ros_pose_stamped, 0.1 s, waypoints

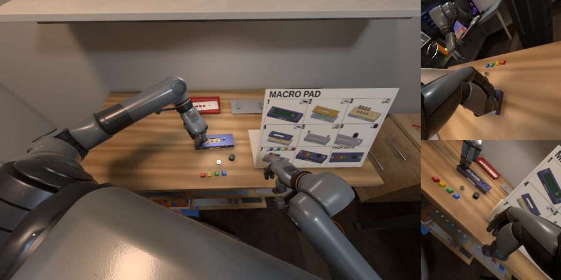R 370 -101 53, -5 -3 -100, 85 52 -5, 31, tips 17 23 123, 26 71 125, 6 71 125, -13 40 67. L 442 222 45, 3 -1 -100, 38 92 0, 12, tips 17 -32 124, 25 -60 125, 6 -62 125, -14 -43 56. Head 22 56. Camera 116 26 596, 52 21 -83, 37 -93 0
right_pose: {position: {x: 0.3699, y: -0.1006, z: 0.0531}, orientation: {x: -0.491, y: -0.871, z: 0.024, w: 0.014}}
right_gripper: {position: 0.0313}
right_thumb: {thumb_x: 0.0167, thumb_y: 0.0228, thumb_z: 0.1234}
right_index: {index_x: 0.0257, index_y: 0.0706, index_z: 0.1246}
right_middle: {middle_x: 0.0056, middle_y: 0.0706, middle_z: 0.1245}
right_ring: {ring_x: -0.0131, ring_y: 0.0405, ring_z: 0.0669}
left_pose: {position: {x: 0.4424, y: 0.2220, z: 0.0445}, orientation: {x: 0.195, y: 0.981, z: -0.001, w: 0.015}}
left_gripper: {position: 0.0124}
left_thumb: {thumb_x: 0.0169, thumb_y: -0.0319, thumb_z: 0.1238}
left_index: {index_x: 0.0247, index_y: -0.0599, index_z: 0.1247}
left_middle: {middle_x: 0.0056, middle_y: -0.0617, middle_z: 0.1246}
left_ring: {ring_x: -0.0136, ring_y: -0.0432, ring_z: 0.0563}
head: {pan: 0.382, tilt: 0.978}

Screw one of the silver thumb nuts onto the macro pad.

right_pose: {position: {x: 0.3690, y: -0.0995, z: 0.0533}, orientation: {x: -0.497, y: -0.867, z: 0.021, w: 0.013}}
right_gripper: {position: 0.0312}
right_thumb: {thumb_x: 0.0168, thumb_y: 0.0234, thumb_z: 0.1239}
right_index: {index_x: 0.0259, index_y: 0.0706, index_z: 0.1246}
right_middle: {middle_x: 0.0056, middle_y: 0.0708, middle_z: 0.1247}
right_ring: {ring_x: -0.0131, ring_y: 0.0403, ring_z: 0.0671}
left_pose: {position: {x: 0.4415, y: 0.2219, z: 0.0444}, orientation: {x: -0.005, y: 1.000, z: -0.004, w: 0.013}}
left_gripper: {position: 0.0127}
left_thumb: {thumb_x: 0.0169, thumb_y: -0.0325, thumb_z: 0.1238}
left_index: {index_x: 0.0247, index_y: -0.0608, index_z: 0.1247}
left_middle: {middle_x: 0.0056, middle_y: -0.0623, middle_z: 0.1246}
left_ring: {ring_x: -0.0136, ring_y: -0.0422, ring_z: 0.0573}
head: {pan: 0.376, tilt: 0.977}
